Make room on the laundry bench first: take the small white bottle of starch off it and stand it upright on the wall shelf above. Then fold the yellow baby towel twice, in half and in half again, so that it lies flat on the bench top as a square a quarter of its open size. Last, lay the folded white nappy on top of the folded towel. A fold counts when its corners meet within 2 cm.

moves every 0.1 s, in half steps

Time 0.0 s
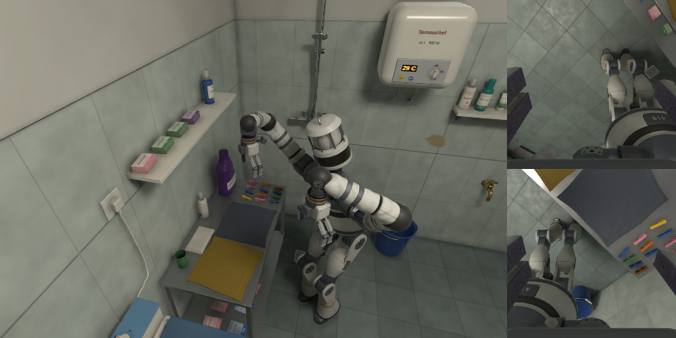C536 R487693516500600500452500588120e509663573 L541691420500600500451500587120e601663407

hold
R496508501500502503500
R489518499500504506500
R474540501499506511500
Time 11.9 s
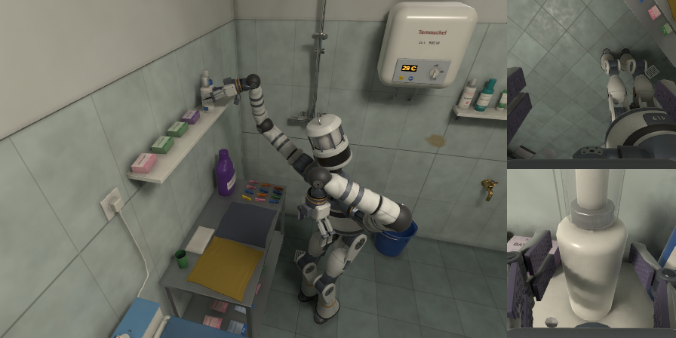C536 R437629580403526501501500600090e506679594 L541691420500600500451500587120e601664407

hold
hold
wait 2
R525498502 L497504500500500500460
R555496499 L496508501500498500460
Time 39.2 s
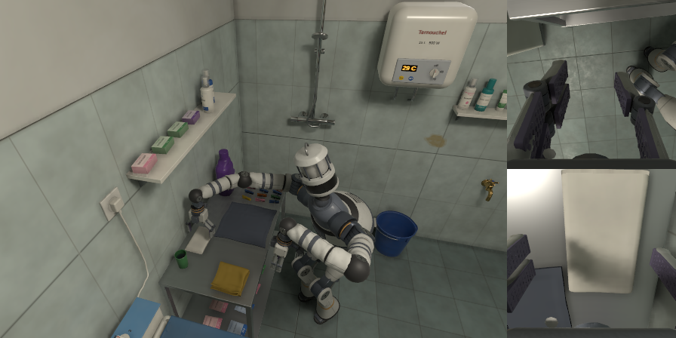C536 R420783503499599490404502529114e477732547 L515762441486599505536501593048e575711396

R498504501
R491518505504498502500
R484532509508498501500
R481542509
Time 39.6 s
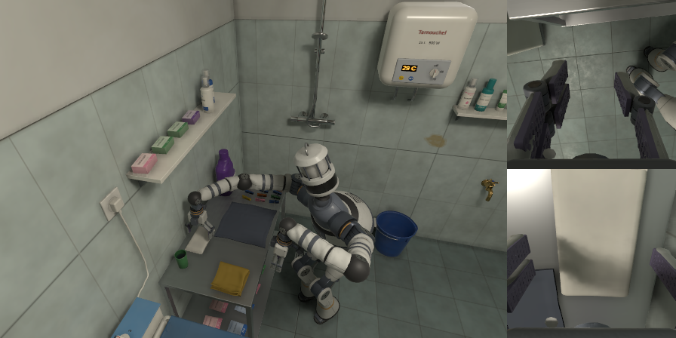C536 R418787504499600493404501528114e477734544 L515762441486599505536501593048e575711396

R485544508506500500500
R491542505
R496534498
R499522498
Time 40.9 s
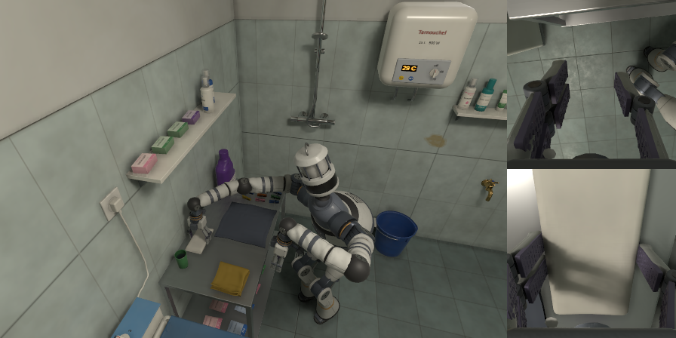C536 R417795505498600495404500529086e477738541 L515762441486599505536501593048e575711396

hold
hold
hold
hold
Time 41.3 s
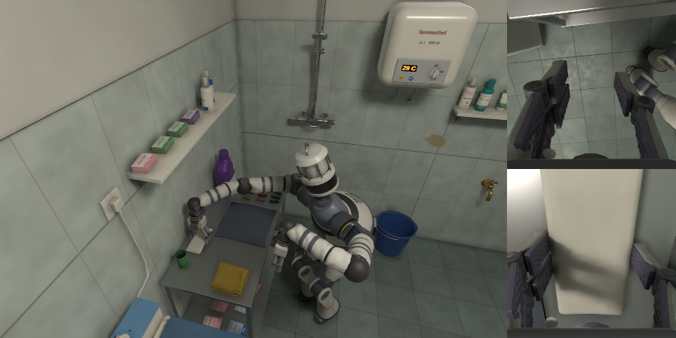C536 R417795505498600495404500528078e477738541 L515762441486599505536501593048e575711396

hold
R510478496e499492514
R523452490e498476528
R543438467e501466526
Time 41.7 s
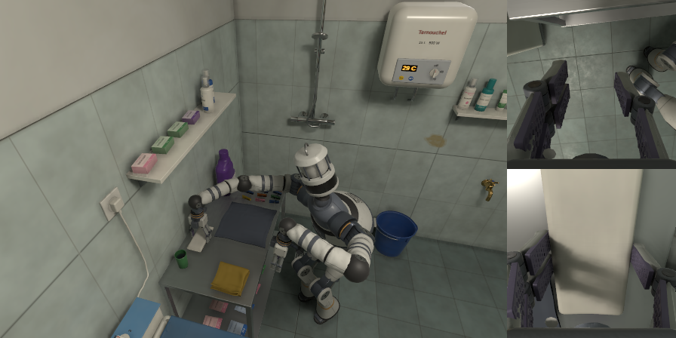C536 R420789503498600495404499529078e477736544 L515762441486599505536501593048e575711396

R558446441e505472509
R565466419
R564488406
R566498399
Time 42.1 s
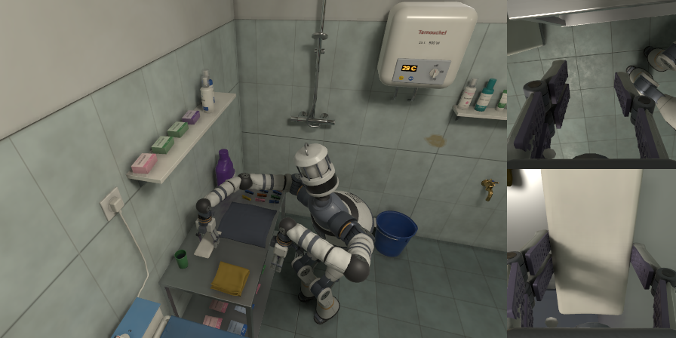C536 R433783487498600495404499529078e477731542 L515762441486599505536501593048e575711396

R564500401500502497500
R566500399
R564500401e518500433
R564500401e522504428
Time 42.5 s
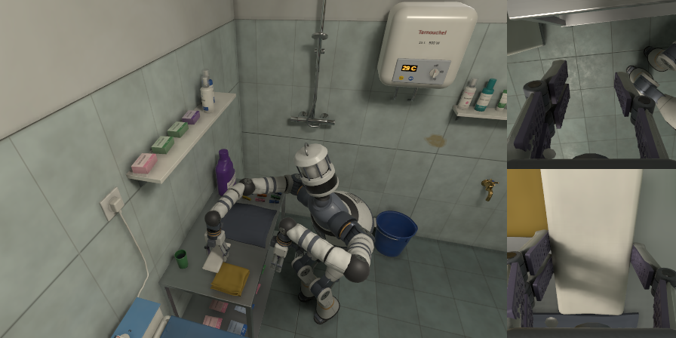C536 R446783466499600496405500530078e480730529 L515762441486599505536501593048e575711396

R566500402500500500500e529504427
R561498406e535504424
R555500414
R539500436
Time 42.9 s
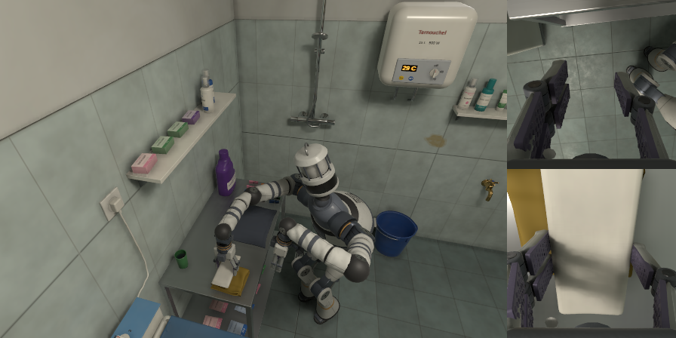C536 R458783448499600496405500530078e488731513 L515762441486599505536501593048e575710396

R525502459498502501500
R511500482
R503500495
hold
hold
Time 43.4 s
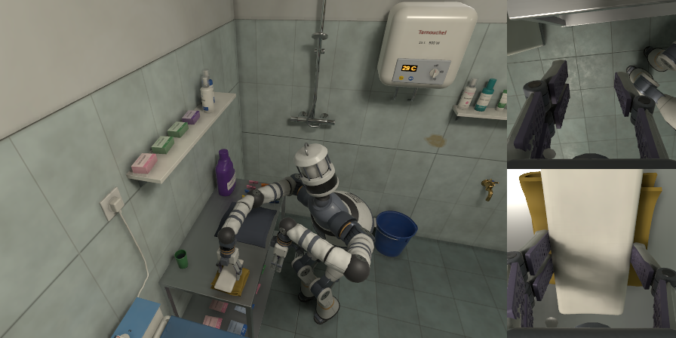C536 R461783445498600496405499531078e491731508 L515762441486599505536501593048e575711396

R500514500499498498500
R500528500
R497534500499500498500
R497530500500500500533
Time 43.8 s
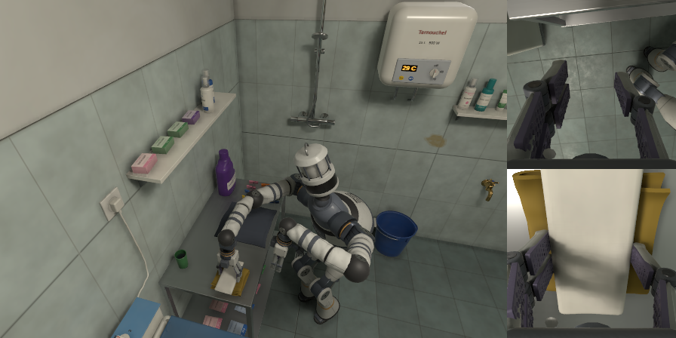C536 R461787445499600495405500530078e490733508 L515762441486599505536501593048e575711396

R500518500
hold
R500500500
R500502500
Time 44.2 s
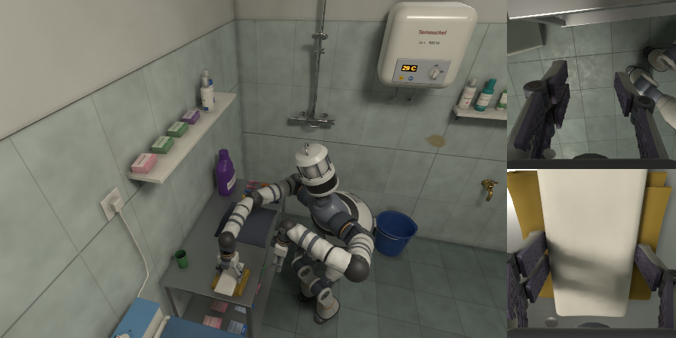C536 R461790444499600495405500530087e490734509 L515762441486599505536501593048e575711396

hold
hold
hold
R500474500
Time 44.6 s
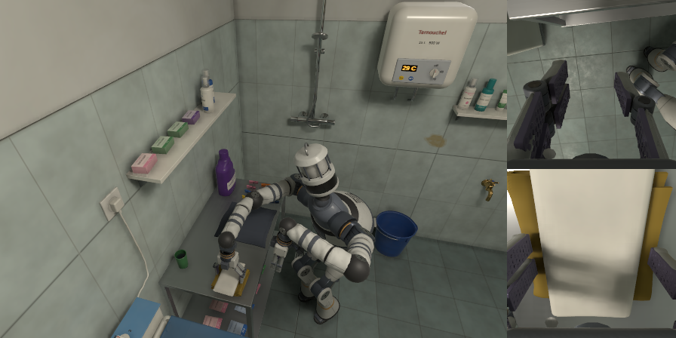C536 R461790445499600495405500530111e490734509 L515762441486599505536501593048e575711396

R503444503
R516422518
R532418536e481452557 L500500500
R545422554e474452579
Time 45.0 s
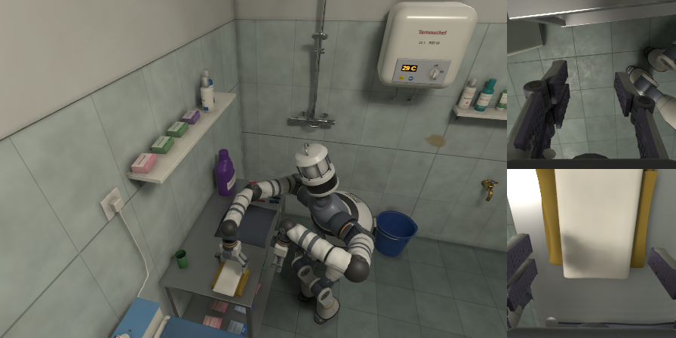C536 R465774449498600495405500530111e488726514 L515762441486599505536500593048e575711396

R554428564e476456585
R557434567500500497500
R554436564
R542450551
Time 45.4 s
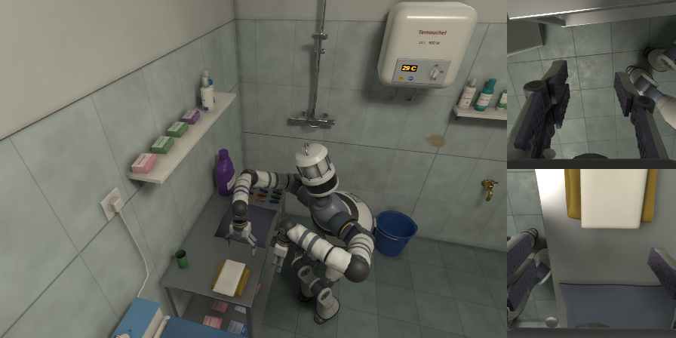C536 R475761462497600493405500530111e484717531 L515762441486599505536500593048e575711396

R530466535
R516484518
R507494508
hold
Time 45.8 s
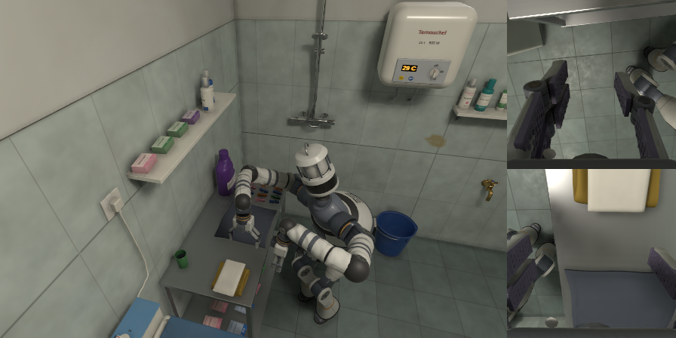C536 R478758466498600494405500530111e484714535 L515762441486599505536500593048e575711396

hold
hold
hold
hold
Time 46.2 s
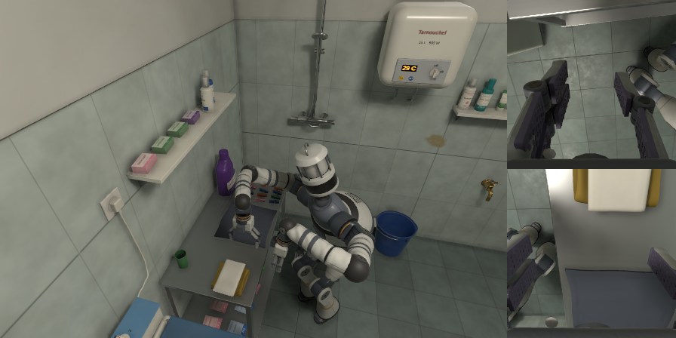C536 R478758466499600494405501530111e484714535 L515762441486599505536501593048e575711396

hold
hold
hold
hold
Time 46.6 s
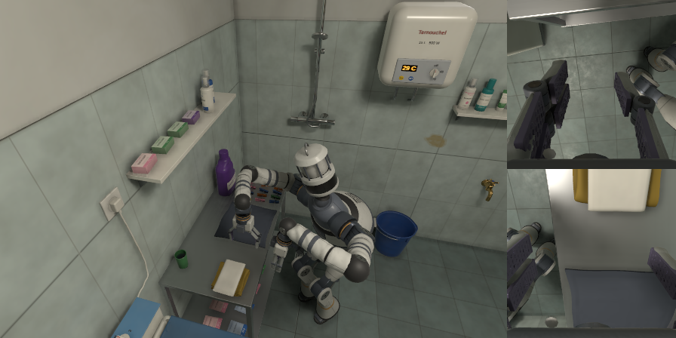C536 R478758466499600494405501530111e484714535 L515762441486599505536501593048e575711396

done
